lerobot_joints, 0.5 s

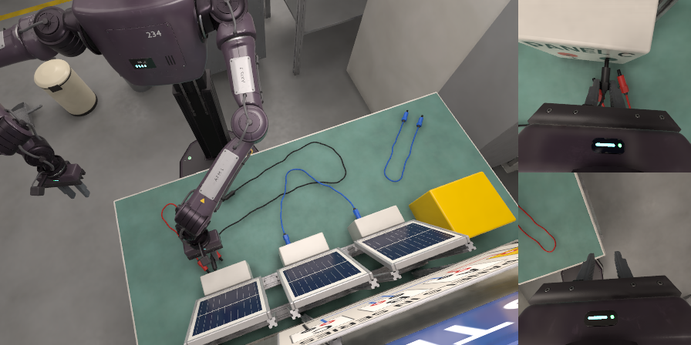R joints 68 83 -76 125 -74 -17 130, 410 -329 203, 26 -1 -97, -1 -100 1, 36. L joints 68 8 -90 50 -59 -31 139, 634 64 56, 34 9 -94, 26 -97 0, 18. Torso joints 881. Base. Camera 772 270 1092, -38 -2 -92, 9 99 -6
{"right_j1.pos": 67.9, "right_j2.pos": 82.6, "right_j3.pos": -75.6, "right_j4.pos": 125.5, "right_j5.pos": -74.3, "right_j6.pos": -16.9, "right_j7.pos": 130.4, "right_grip.pos": 33, "left_j1.pos": 67.8, "left_j2.pos": 8.0, "left_j3.pos": -89.7, "left_j4.pos": 49.8, "left_j5.pos": -59.3, "left_j6.pos": -31.1, "left_j7.pos": 138.9, "left_grip.pos": 16, "t1.pos": 880.6, "forward.pos": 0.0, "left.pos": 0.0, "turn_left.pos": 0.0}

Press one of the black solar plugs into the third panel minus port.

{"right_j1.pos": 68.0, "right_j2.pos": 82.1, "right_j3.pos": -75.6, "right_j4.pos": 125.0, "right_j5.pos": -74.6, "right_j6.pos": -17.0, "right_j7.pos": 130.5, "right_grip.pos": 33, "left_j1.pos": 68.4, "left_j2.pos": 5.8, "left_j3.pos": -89.7, "left_j4.pos": 43.8, "left_j5.pos": -58.0, "left_j6.pos": -29.1, "left_j7.pos": 135.4, "left_grip.pos": 0, "t1.pos": 880.6, "forward.pos": -0.3, "left.pos": -0.1, "turn_left.pos": 0.0}
